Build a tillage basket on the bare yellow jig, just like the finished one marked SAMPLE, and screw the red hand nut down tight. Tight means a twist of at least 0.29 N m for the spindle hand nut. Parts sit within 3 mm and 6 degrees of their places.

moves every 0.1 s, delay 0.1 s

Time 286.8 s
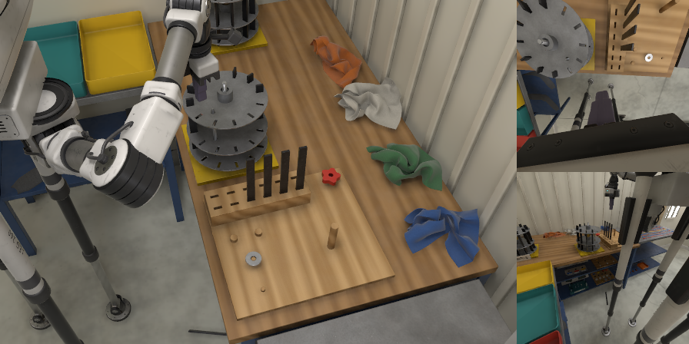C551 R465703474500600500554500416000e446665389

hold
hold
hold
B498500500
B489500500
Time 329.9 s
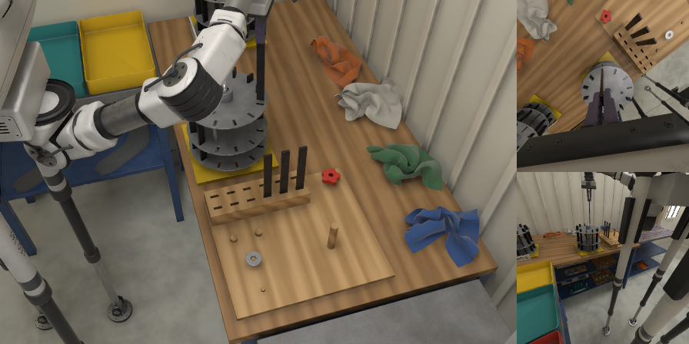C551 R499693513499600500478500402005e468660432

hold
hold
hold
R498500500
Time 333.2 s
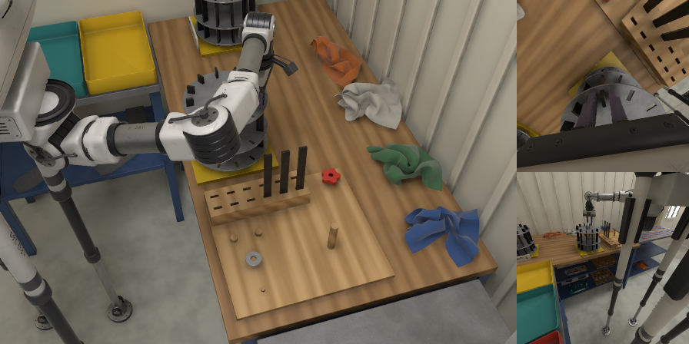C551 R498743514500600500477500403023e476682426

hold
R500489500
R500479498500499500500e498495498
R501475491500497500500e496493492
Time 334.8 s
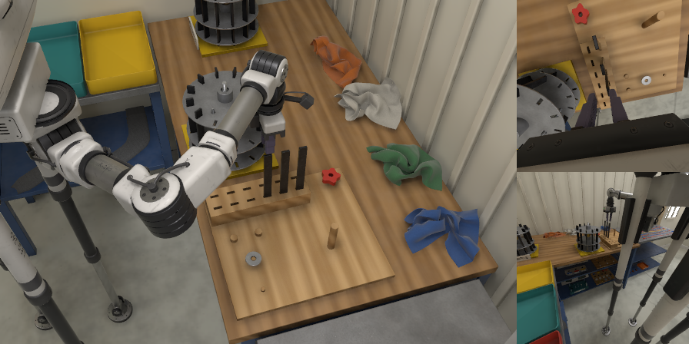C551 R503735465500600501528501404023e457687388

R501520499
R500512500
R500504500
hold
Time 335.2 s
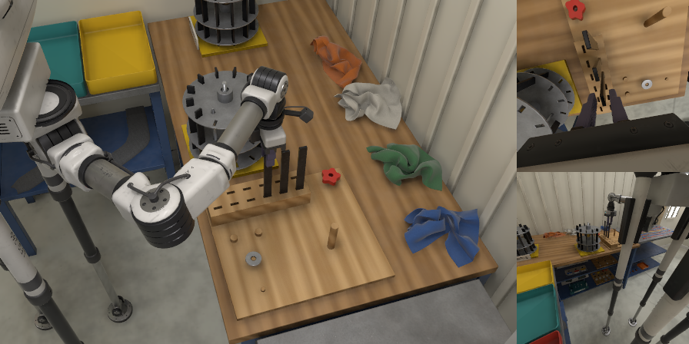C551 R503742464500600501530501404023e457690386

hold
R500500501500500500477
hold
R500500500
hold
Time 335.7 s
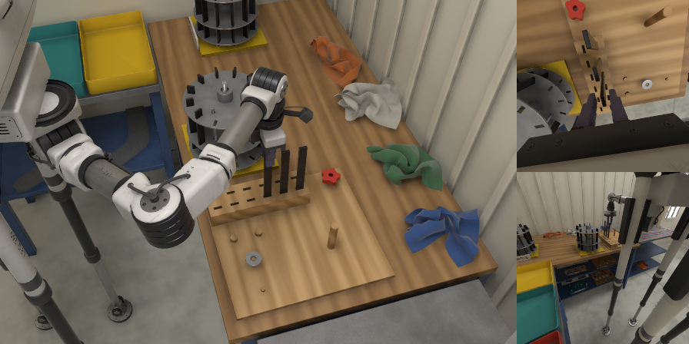C551 R503743464500600501529501404018e457690386

hold
hold
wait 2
R500489500
R500477500
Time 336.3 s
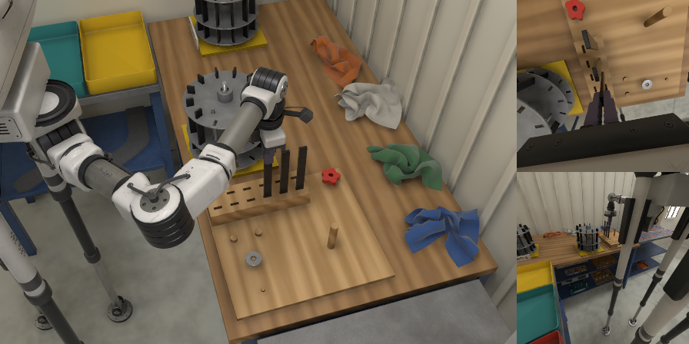C551 R503742464500600501529501404005e457690386

R500467500
R499464501500499500500
R495459506500494500500
R489456512500488500500
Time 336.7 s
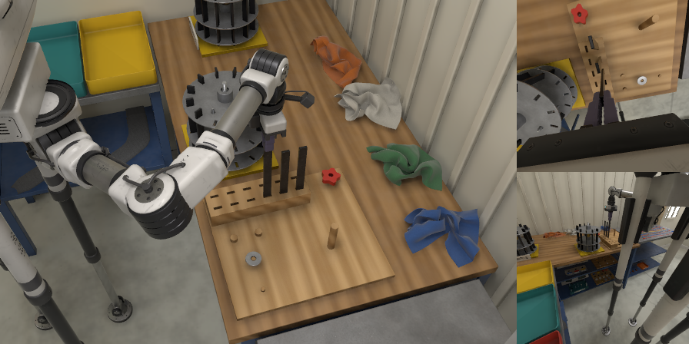C551 R502729464500600501530501405005e456685387

R481455519500481500500
R476455524500477500500
R472456528500473500500
R471458529500471500500
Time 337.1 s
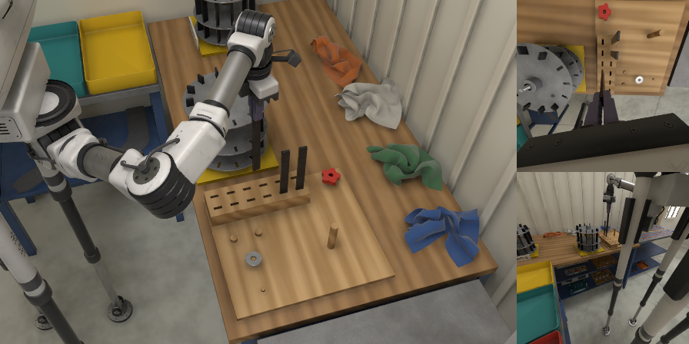C551 R494711472500600501555500417005e457677392

R470460530500470500500e512488524
R469462531500471500500
R467465533501472500500
R467470533501473500500
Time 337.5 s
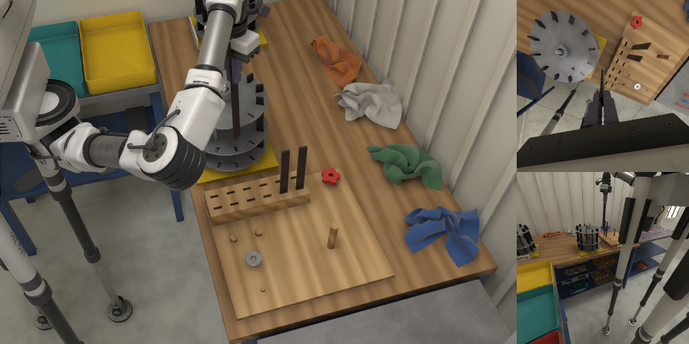C551 R482695484500600500585500447005e462671401

R470484529500478500500
R476499523500484500500
R485513515500489500500
R493519507500492500500
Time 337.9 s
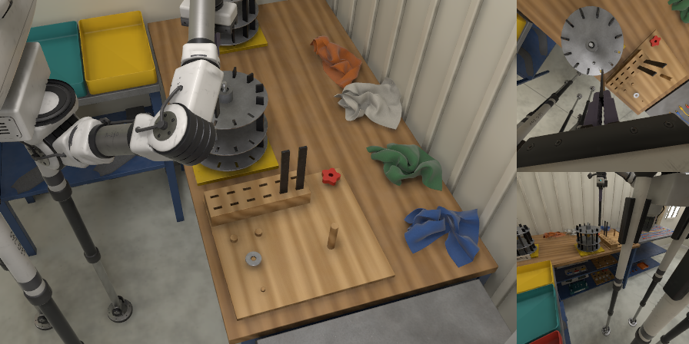C551 R471690495500600501596500473005e465667412

R498514502
hold
R500500500
hold
hold
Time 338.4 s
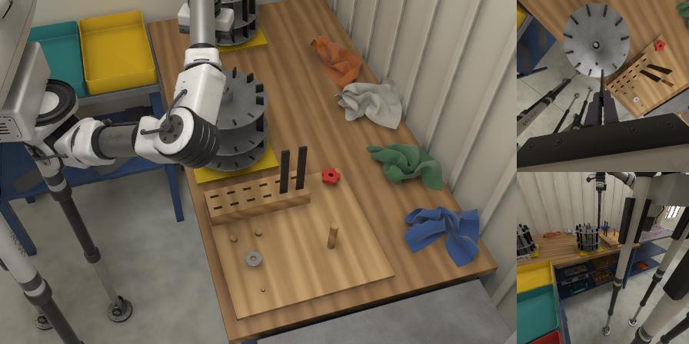C551 R470695496500600501597500478005e467670412

R500500499
R499501497
R499503498
R499504499
R500506500
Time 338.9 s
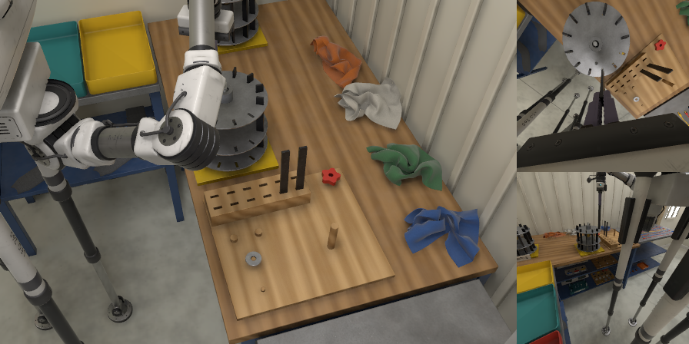C551 R470696496500600501597500478005e467670412

R500509500
R500520500
R500531500
R500540500
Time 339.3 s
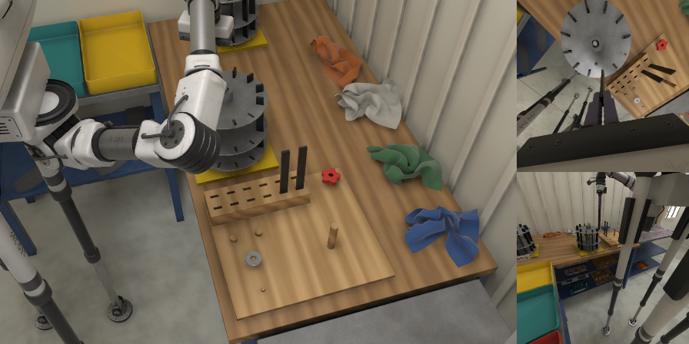C551 R469701496500600501597500478005e467672411

R500543500e498507490
R500537500e496502490
R500528499e498504493
R500519500500499500500e502508498
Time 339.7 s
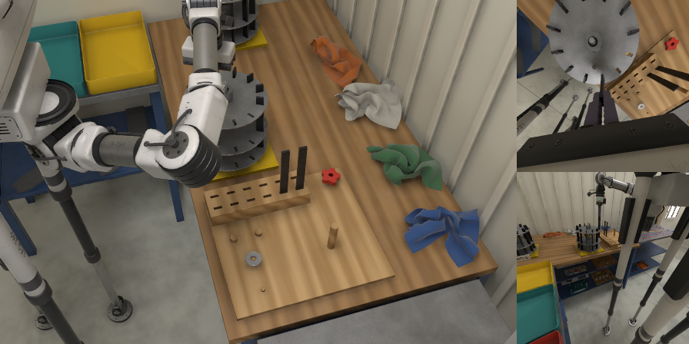C551 R470716496500600500597500477005e467676407

R500516500e502507498
R500522500
R500530499
R500532500
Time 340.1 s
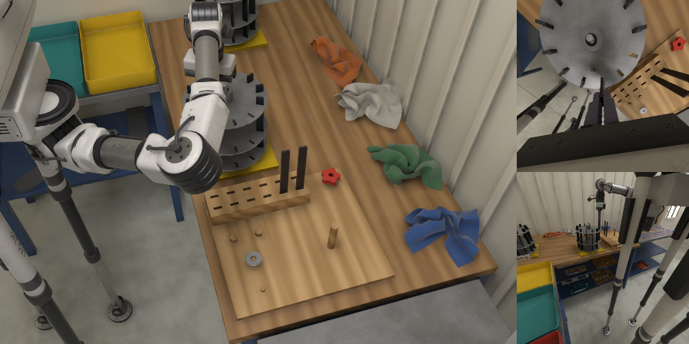C551 R470726496500600500598500478005e468680406

R500529500
R500522500
R500517500
R500514500
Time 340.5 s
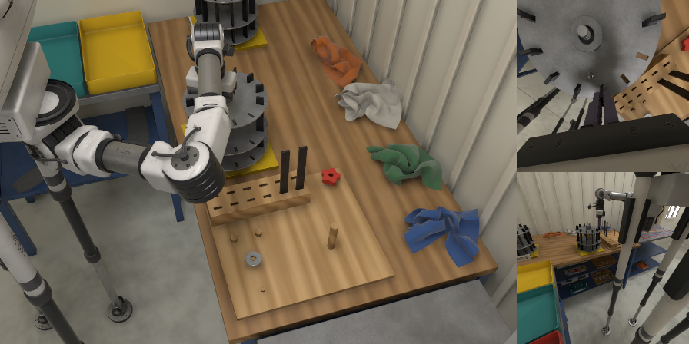C551 R470738496500600500598500478005e469685406

R500512499
R500508499
hold
hold
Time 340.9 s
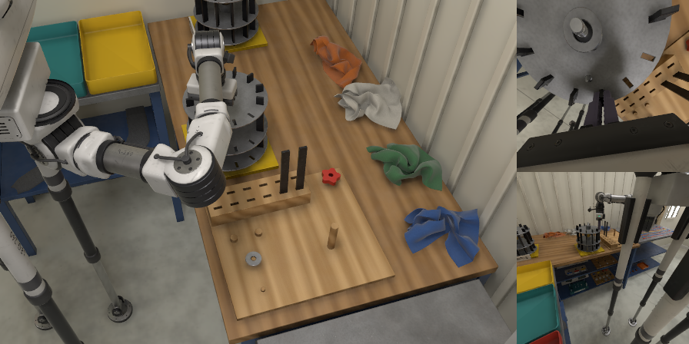C551 R470742496500600501598500478005e470687405

R500503500500500501519
hold
hold
R500503500500500500500
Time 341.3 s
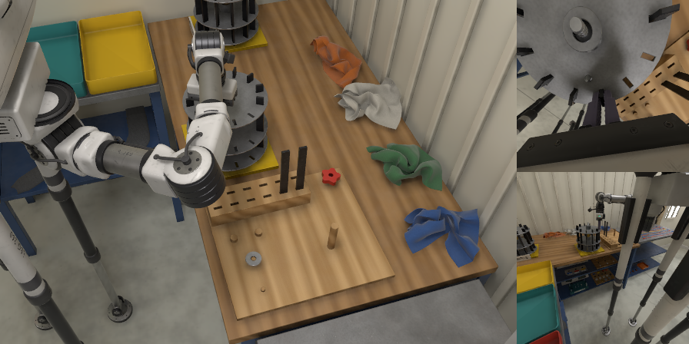C551 R470742496500600501598500478008e470687405

hold
R499499500
hold
hold
hold
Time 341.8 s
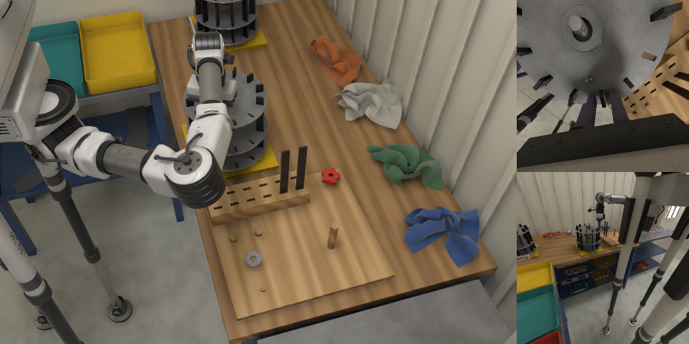C551 R469743496500600501598500478024e470688405

R500489500
R502478499500501500500
R509475495500505500500
R518480488500511500500
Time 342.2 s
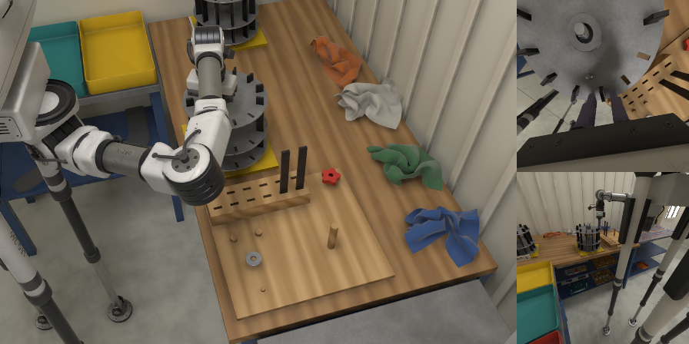C551 R470739496500600501598500478024e469686405

R531487480500520500500
R541491473500527500500
R547495469499533500500
R548497468499536500500
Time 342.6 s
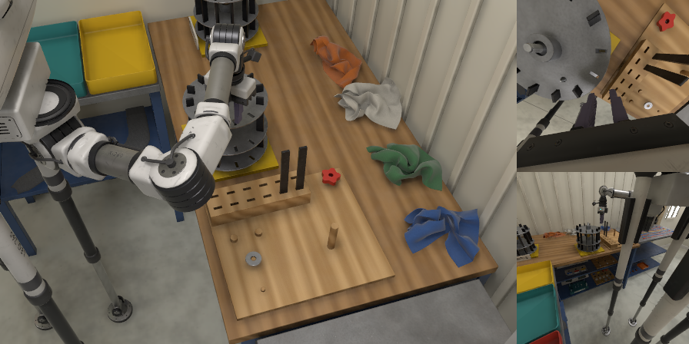C551 R483732487500600501586501449024e465682399

R548500468500537500500
R548501468500536499500
R546504469499532499500e497502495
R541507473499526499500
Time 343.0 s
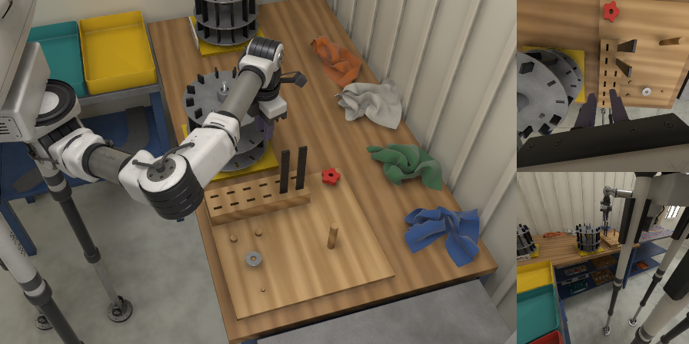C551 R500732475500600501555501416024e461681394

R529515482500517500500
R516520490500509500500
R506523497500504499500
R501520499500501499500
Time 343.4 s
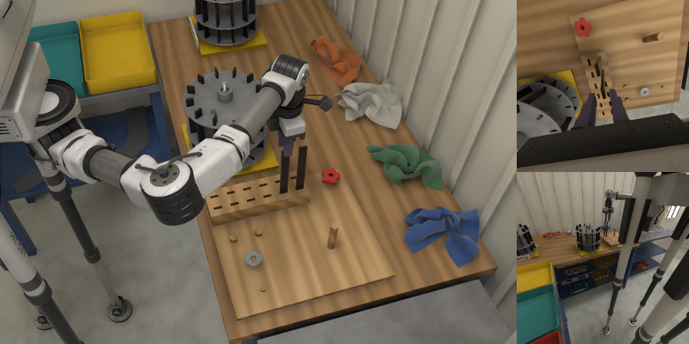C551 R513738467499600501530501405024e461684393

R499513500
hold
hold
hold
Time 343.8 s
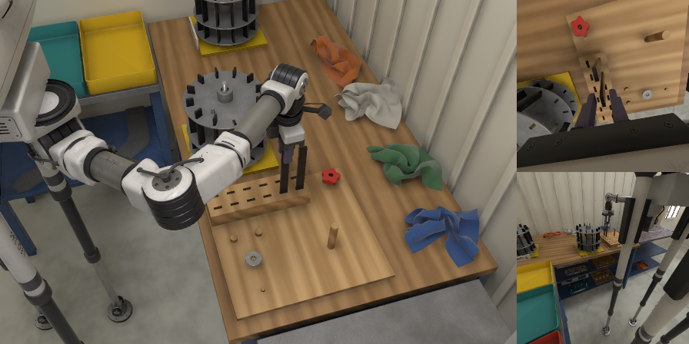C551 R513743467500600501529501404024e461686393

hold
R500500500500500500476
hold
hold
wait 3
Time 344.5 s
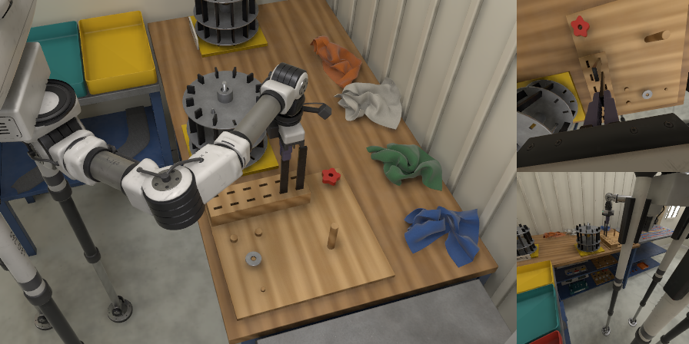C551 R513743467500600501529501404005e461686393

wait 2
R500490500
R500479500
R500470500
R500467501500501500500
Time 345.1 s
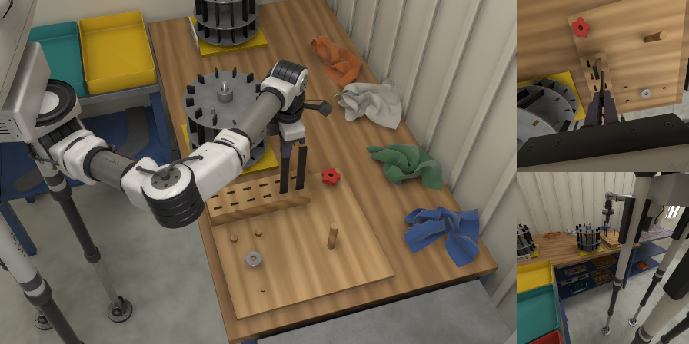C551 R513739467500600501529501404005e461684393

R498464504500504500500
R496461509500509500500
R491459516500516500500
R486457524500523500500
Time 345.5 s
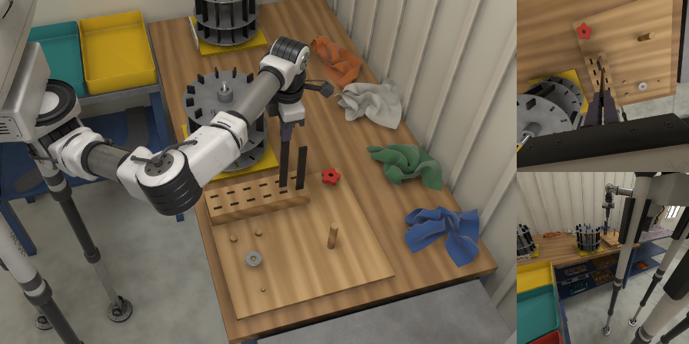C551 R513727468500600501526501403005e460677395

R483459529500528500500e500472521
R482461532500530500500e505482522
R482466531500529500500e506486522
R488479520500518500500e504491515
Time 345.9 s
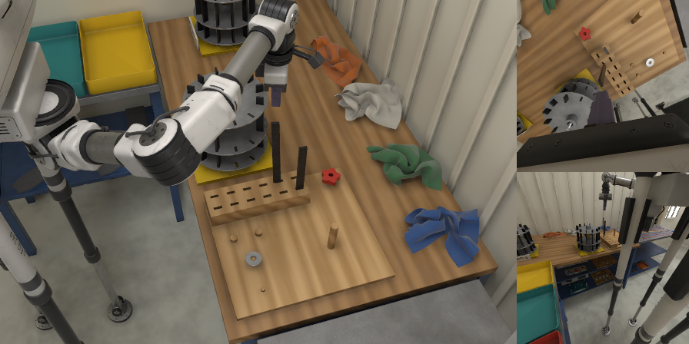C551 R506708479500600501487501401000e461667403

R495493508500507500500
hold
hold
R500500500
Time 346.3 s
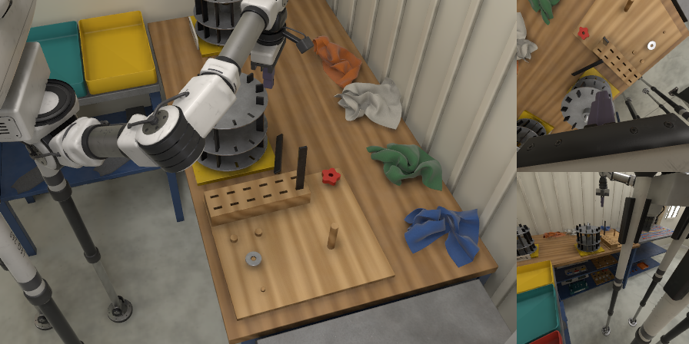C551 R503703485500600501471501404000e461664407

hold
R500504500500498500540
R502516500500491500500
R504531500500482500500
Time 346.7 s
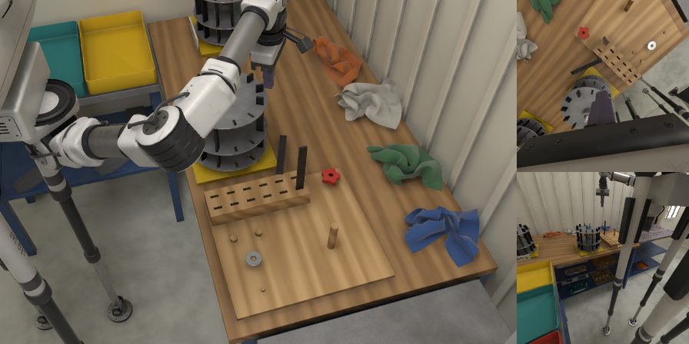C551 R503703485500600501472501404000e462665407

R506545501500470499500
R507552501500461499500
R507553501500457499500
R506551500500456499500
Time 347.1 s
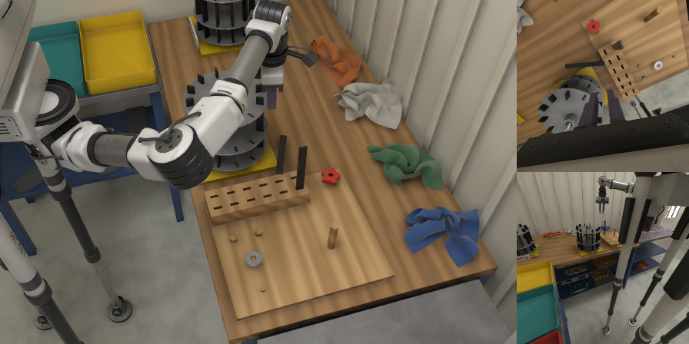C551 R505719485501600501510501401025e466675405

R506549501501456499500
R506548501501455499500
R506548501501455499500
R506550500501456499500
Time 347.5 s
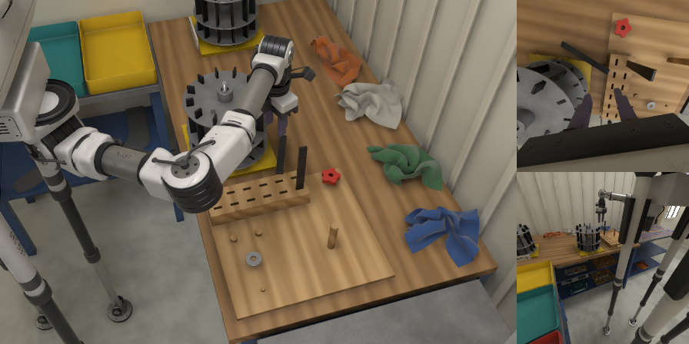C551 R507737485501600502560501420040e469690403

R507553500501457500500
R507552500501461500500
R505543501501470500500
R503529501501481499500
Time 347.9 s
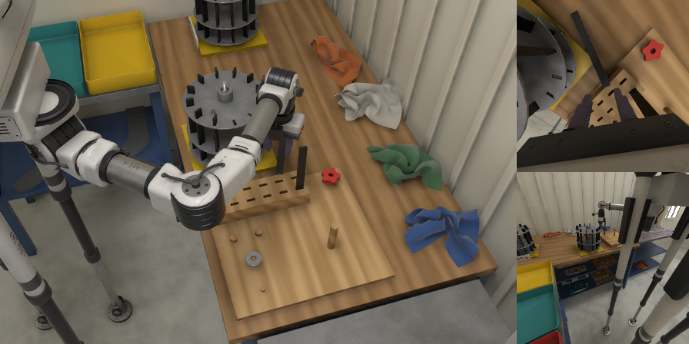C551 R510761485500600504597501476040e470703402

R502514500
hold
R500500500500500500500
hold
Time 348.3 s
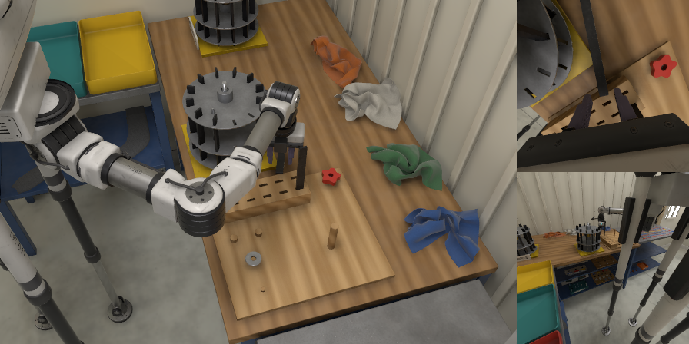C551 R511769486500600505600501493040e470707402

hold
R500508502501501500497
R500516504
R500519504e500514501
R500516503500500499497
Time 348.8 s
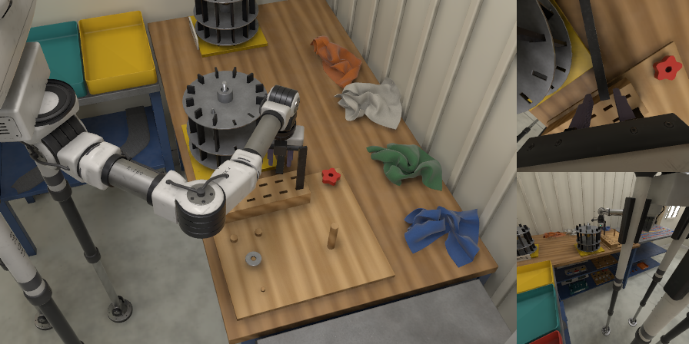C551 R511773487500600506600501492037e471708403

R499514502
R500512501
R500508500
hold
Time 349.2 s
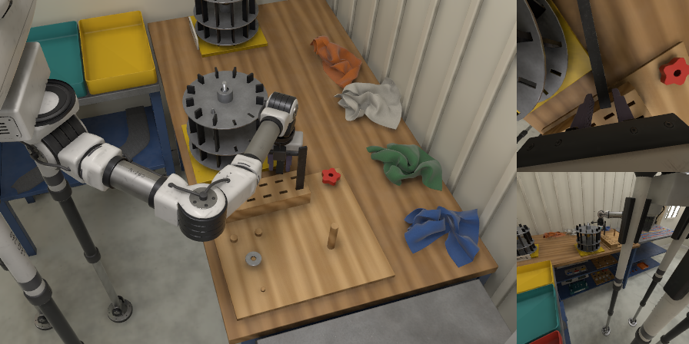C551 R511778487500600506600500492034e471712404

hold
R500500500500500500497
hold
hold
R500500500500500500497
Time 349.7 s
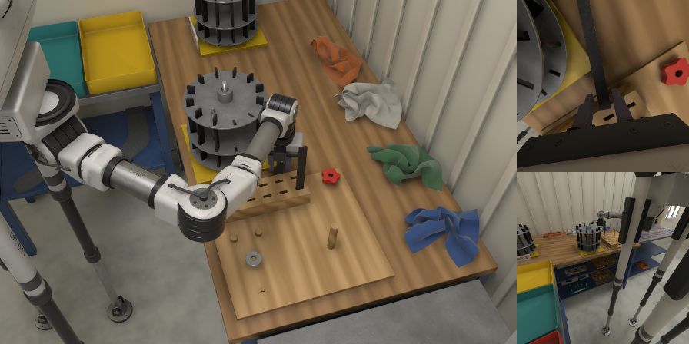C551 R511778487500600506600500492032e471713403

hold
R500500500500500500497
hold
R500500500500500500497
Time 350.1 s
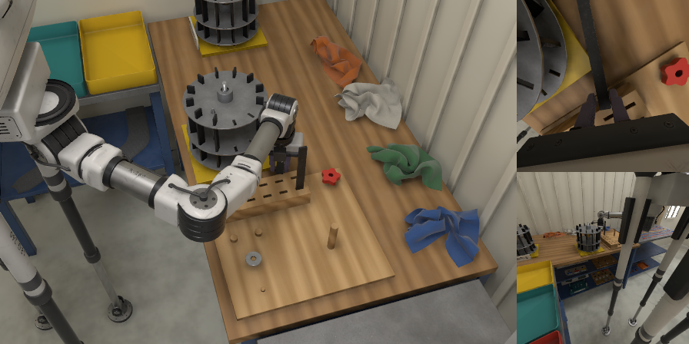C551 R511778487500600506600500492026e471713403

hold
R500500500500500500497
hold
R500500500500500500497
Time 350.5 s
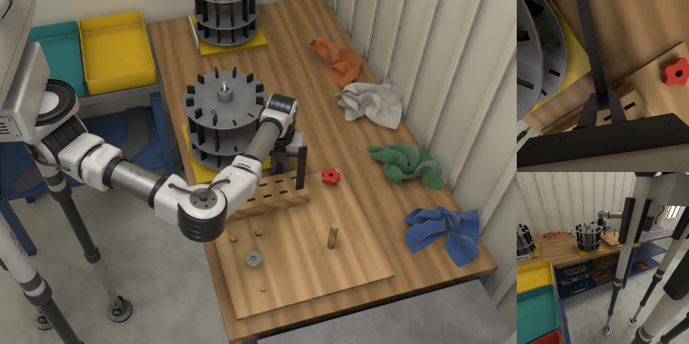C551 R511778487500600506600500492020e471713403

hold
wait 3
R500490502
R500479505
R501471508
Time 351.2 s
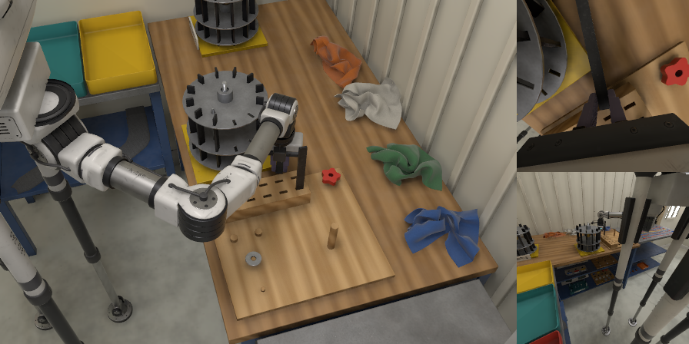C551 R511778487500600506600500492020e471712404

R501469509499500500500
R501469510
R501470512499500500500
R501472514499500500500
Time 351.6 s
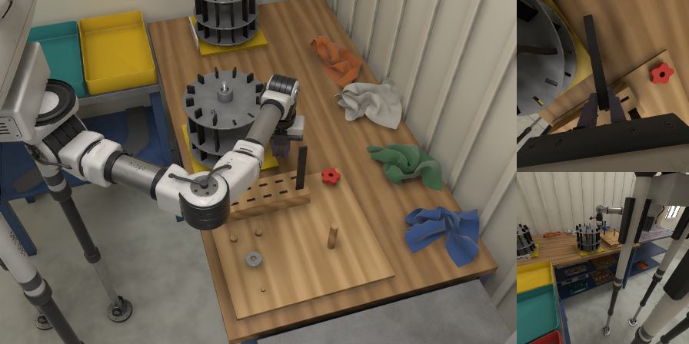C551 R512765491500600505600500492020e473706407

R502473515
R502474518499500500500
R502475519
R501477522499500500500
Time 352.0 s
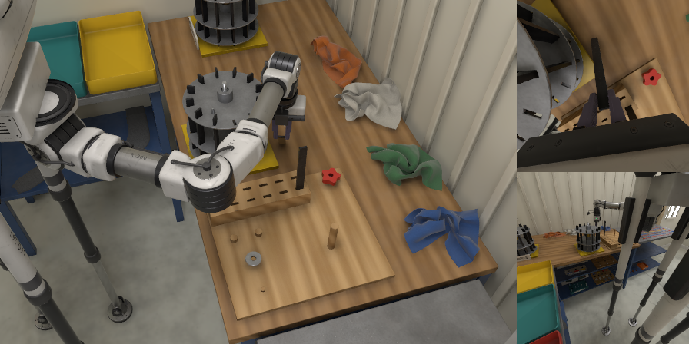C551 R512755497500600503600500492020e475699413

R502480524498500500500
R502485524
R502490521
R501495513500500500500
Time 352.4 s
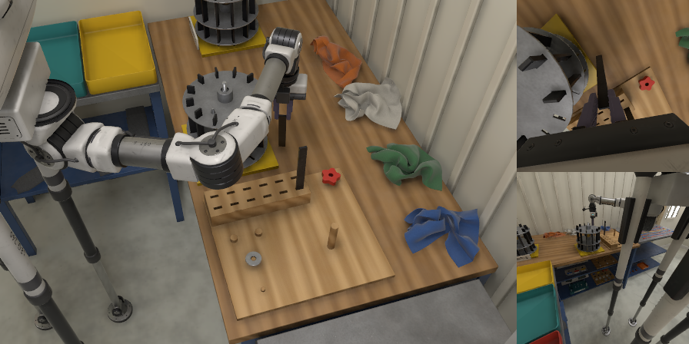C551 R513747506500600501600500492020e478695423

hold
hold
hold
R500499500500500500490
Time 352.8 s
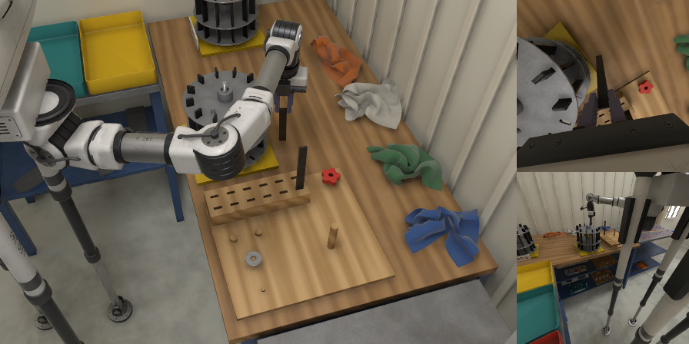C551 R513745510500600500600500492020e479694426

R500499500500500500490
R500499500500500500490
hold
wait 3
R500489500
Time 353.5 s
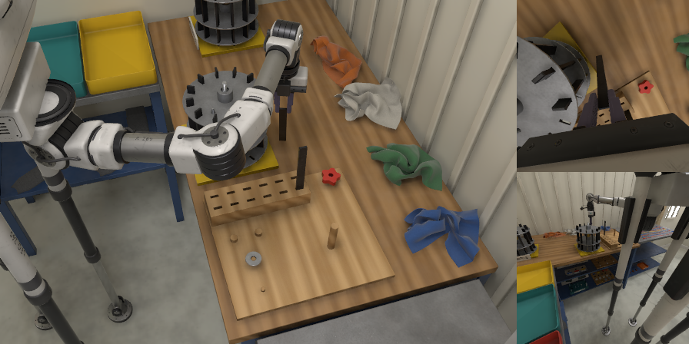C551 R513745509500600500600500492019e479694426

R500479500500499500500
R500469500499493500500
R499467499498486500500
R499466499498481500500
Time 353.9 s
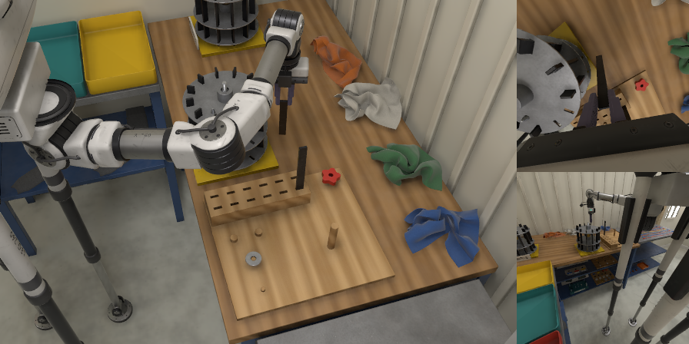C551 R513737509500600499600500498019e478690427

R500466498497478499500
R500468498497477499500e495477505
R500470498497476499500e494475505
R500472497497476499500e494479503
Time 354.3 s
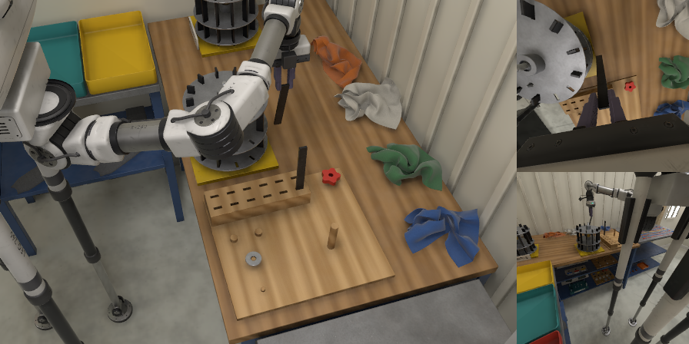C551 R513723509501600495596500529019e477683430

R500473496497477499500
R501475495497477498500
R500476495497477498500
R500476495498476498500
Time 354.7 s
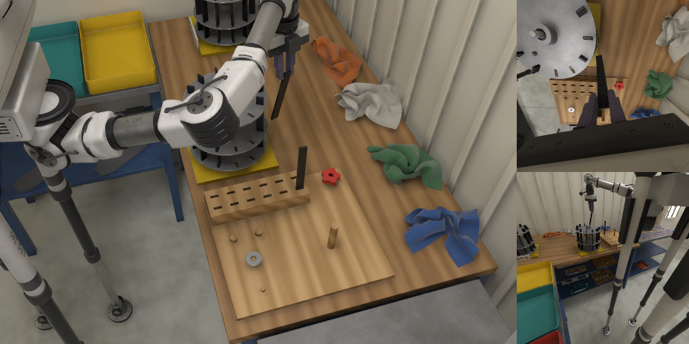C551 R513713507506600492581500559019e475675431

R500476494498476498500
R500477493498476497500
R499478492498477497500
R499478491498477497500
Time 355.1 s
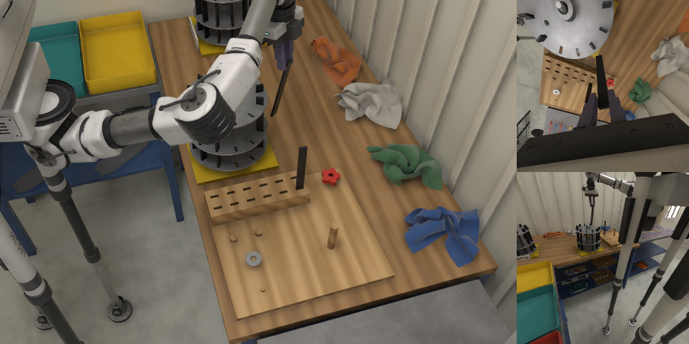C551 R513704504512599492556500583019e473671430

R499479490499477497500
R499480489499476497500
R498481488499476497500
R497482486499477497500
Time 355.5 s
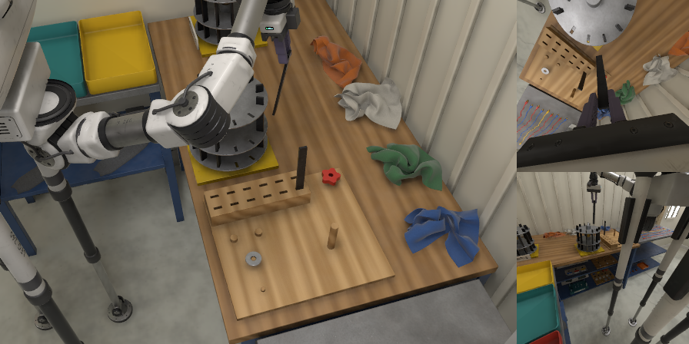C551 R513696501518598495530499595019e471669425

R496483485500477497500
R495486484500478497500
R492490485500479497500
R489495488500481497500
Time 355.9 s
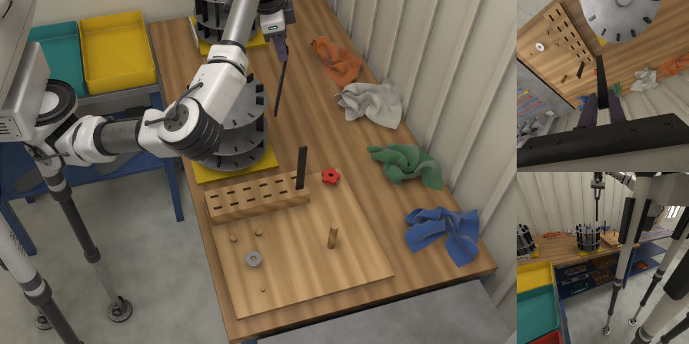C551 R511689494524597502494499600019e468669417

R486499491501482498500
R483502497501481498500
R479503503501480498500
R477504509501478497500e496503489
